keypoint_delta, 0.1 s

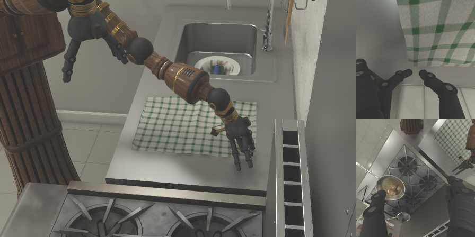R -236 642 985, 0 100 0, 80 0 60, 126, tips 0 -75 145, 23 74 147, 0 74 147, -23 74 147. L 206 1175 1219, 49 86 -17, 28 2 96, 13, tips 0 16 145, 23 -100 132, 0 -15 146, -23 -101 130. Camera 1225, -3 64 77, 100 4 0

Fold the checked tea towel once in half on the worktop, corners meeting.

R499500500 L496499496509496518502498494t500505500i500497497m500494500r500499499
